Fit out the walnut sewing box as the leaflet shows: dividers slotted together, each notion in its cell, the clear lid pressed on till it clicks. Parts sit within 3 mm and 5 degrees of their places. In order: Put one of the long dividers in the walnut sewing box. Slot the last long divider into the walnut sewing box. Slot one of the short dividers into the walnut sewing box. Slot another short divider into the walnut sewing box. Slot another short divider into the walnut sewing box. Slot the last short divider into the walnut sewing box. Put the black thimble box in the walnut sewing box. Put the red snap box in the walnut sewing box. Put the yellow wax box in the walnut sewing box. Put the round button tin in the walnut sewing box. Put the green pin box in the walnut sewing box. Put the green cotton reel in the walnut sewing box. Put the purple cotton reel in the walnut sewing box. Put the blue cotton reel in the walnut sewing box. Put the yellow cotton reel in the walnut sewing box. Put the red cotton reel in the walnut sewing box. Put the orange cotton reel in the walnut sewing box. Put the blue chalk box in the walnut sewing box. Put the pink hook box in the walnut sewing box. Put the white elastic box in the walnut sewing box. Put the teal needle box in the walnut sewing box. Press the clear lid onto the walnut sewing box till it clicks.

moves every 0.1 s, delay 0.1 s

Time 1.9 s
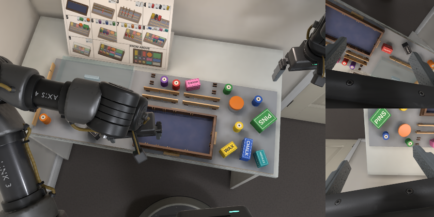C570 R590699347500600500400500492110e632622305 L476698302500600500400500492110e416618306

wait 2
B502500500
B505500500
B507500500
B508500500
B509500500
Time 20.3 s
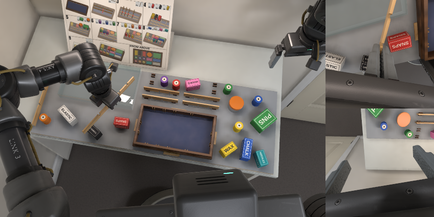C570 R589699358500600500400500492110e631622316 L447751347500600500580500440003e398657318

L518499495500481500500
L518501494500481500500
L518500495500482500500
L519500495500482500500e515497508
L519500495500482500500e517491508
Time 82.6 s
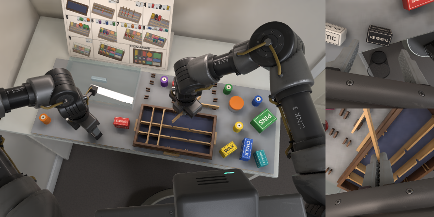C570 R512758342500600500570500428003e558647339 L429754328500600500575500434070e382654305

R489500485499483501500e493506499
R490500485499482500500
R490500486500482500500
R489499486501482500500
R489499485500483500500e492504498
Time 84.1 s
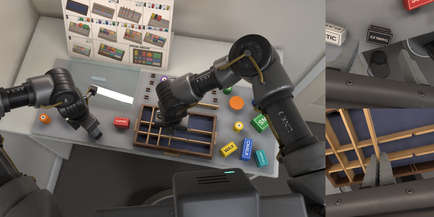C570 R501764327500600500599500483003e549657337 L429754328500600500575500434070e382654305

hold
hold
R500500500
R500501500
R500503500
R500504500
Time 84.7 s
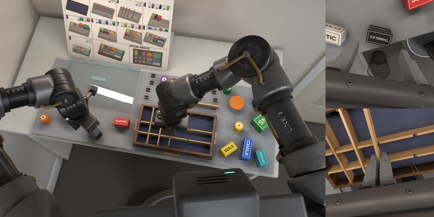C570 R501765327500600500599500483003e549657337 L429754328500600500575500434070e382654305

R500504500e503510501
R500505500
R501505500e504512500
R500504500
R500507500
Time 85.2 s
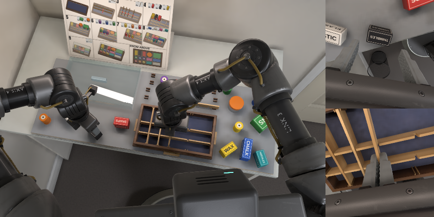C570 R501767327500600500599500483003e550661337 L429754328500600500575500434070e382654305

R500508500
R500506500
R500506500
R500507500
R500507500
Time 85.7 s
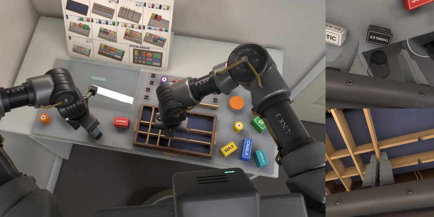C570 R501771327500600500599500483003e550665337 L429754328500600500575500434070e382654305

R500506500
R500504500
hold
R500502499
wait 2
R500502499500500500514
R500502499500500500513
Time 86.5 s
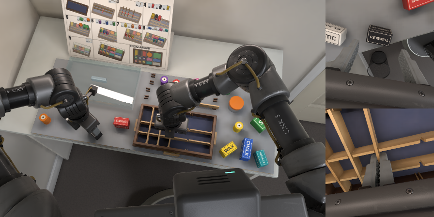C570 R501773327500600500599500483003e549666336 L429754328500600500575500434070e382654305

hold
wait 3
R501500500
hold
hold
hold
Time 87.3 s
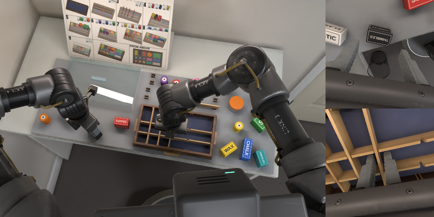C570 R501773327500600500599500483016e549667336 L429754328500600500575500434070e382654305

R500497500
R500493500
R500488500
R500485500
R501481500
R502479501500498500500
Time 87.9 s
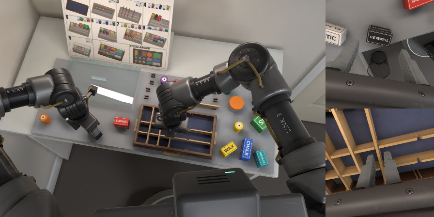C570 R501769327500600500599500483016e550664337 L429754328500600500575500434070e382654305

R503482503500495500500
R505486505500492500500
R508491507500488500500
R510495510500485500500
R512499510500483500500
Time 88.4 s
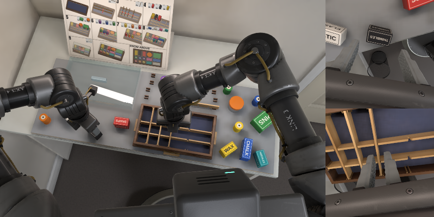C570 R503761329500600500600500494016e553656338 L429754328500600500575500434070e382654305

R513500511500483500500
R513500511500482500500
R513500511500482500500
R513500511500482500500
R513499511500483500500
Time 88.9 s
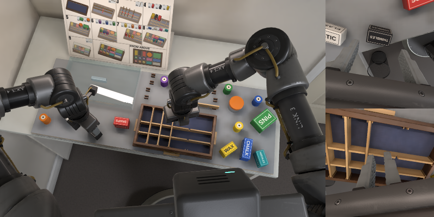C570 R510760335500600500597500525016e558653339 L429754328500600500575500434070e382654305

R513499511500482500500
R513500511500482500500
R513500510500483500500
R513500511500483500504
R512500511500482500500
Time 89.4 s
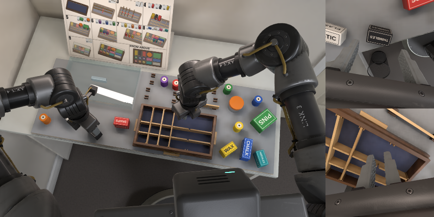C570 R517760340500600500584500554016e563650340 L429754328500600500575500434070e382654305

R513500511500482500500e512502501
R513500511500482500497
R513500511500482500500e514504501
R513500511500483500500e514505501 L500499500
R513501510500483500500
